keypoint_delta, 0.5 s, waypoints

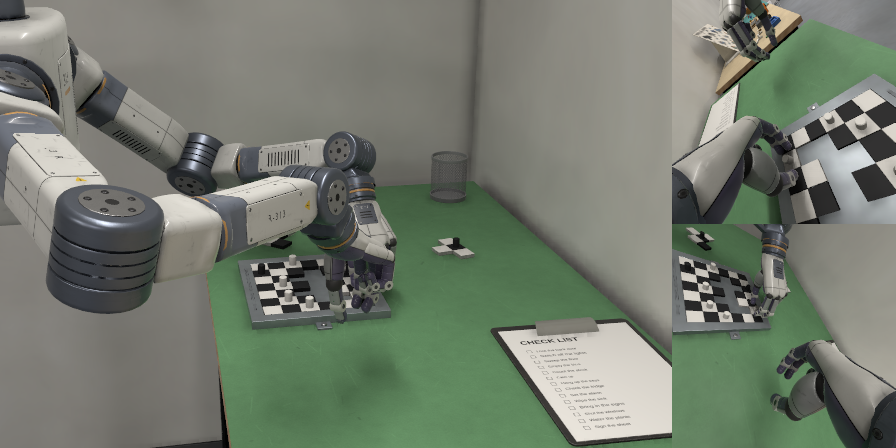R 22 529 1101, 0 100 0, 60 0 80, 30, tips 15 24 124, 24 70 125, 6 69 125, -10 40 66, -21 39 60. L 40 601 1335, 0 100 2, -30 -2 96, 30, tips 15 -25 124, 23 -69 125, 6 -70 125, -10 -42 64, -21 -39 58. Base. Camera 1432, 0 35 94, 100 0 0

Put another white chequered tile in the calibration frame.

Rt500500500i500500500m500500500l500500500 L500489501498501504501501495t500500500i500500500m500500500r500501502l500500501 B500500500
